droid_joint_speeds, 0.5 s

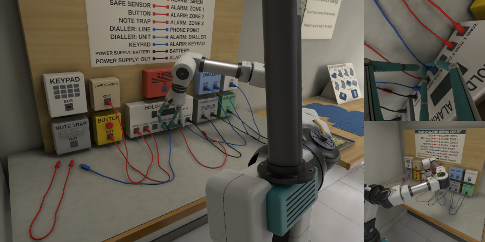R joints 127 54 -103 94 -91 81 -133, 683 -265 49, 34 -5 -94, 93 -13 34, 10, tips 0 -19 167, 10 3 198, -4 1 197. Torso joints 175. Base. Camera -79 362 495, 68 -63 -39, -66 -75 5

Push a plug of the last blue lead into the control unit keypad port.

[-0.04, -0.07, 0.01, -0.17, 0.01, -0.02, -0.10, 0.96, 0.000, 0.000, 0.000, 0.003, 0.005, 0.001, -0.010, 0.003, 0.004, 0.000, 0.000, 0.000, 0.000]
